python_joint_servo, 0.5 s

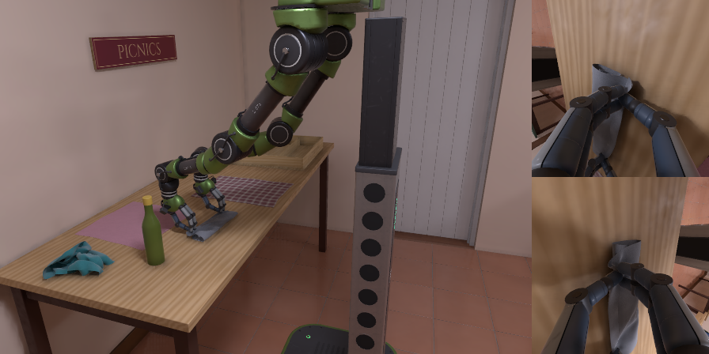R joints -14 26 52 -1 -73 -166, 526 -93 32, -57 0 -82, -82 0 57, 0, tips 0 -5 145, 12 4 147, -12 4 147. L joints -13 34 38 -1 -68 -166, 556 92 31, -58 0 -82, 82 0 -58, 0, tips 0 7 146, 12 -3 147, -12 -3 147. Torso joints 760. Base. Camera -222 1261 726, 35 -87 -34, -93 -36 -3
right.servo_j([-0.246, 0.457, 0.916, -0.026, -1.282, -2.892])
right.gripper.move(0.000)
right.move_thumb(0.000, -0.005, 0.145)
right.move_index(0.012, 0.004, 0.147)
right.move_middle(-0.012, 0.004, 0.147)
left.servo_j([-0.233, 0.601, 0.668, -0.026, -1.184, -2.898])
left.gripper.move(0.000)
left.move_thumb(0.000, 0.007, 0.146)
left.move_index(0.012, -0.003, 0.147)
left.move_middle(-0.012, -0.003, 0.147)
torso.move(0.760)
base.move(0.000, 0.000, 0.000)

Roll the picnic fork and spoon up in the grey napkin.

right.servo_j([-0.257, 0.329, 1.202, -0.044, -1.346, -2.880])
right.move_thumb(0.000, 0.009, 0.138)
right.move_index(0.012, -0.007, 0.141)
right.move_middle(-0.012, -0.007, 0.141)
left.servo_j([-0.248, 0.404, 1.106, -0.050, -1.325, -2.883])
left.gripper.move(0.001)
left.move_thumb(0.000, -0.009, 0.138)
left.move_index(0.012, 0.009, 0.141)
left.move_middle(-0.012, 0.009, 0.141)
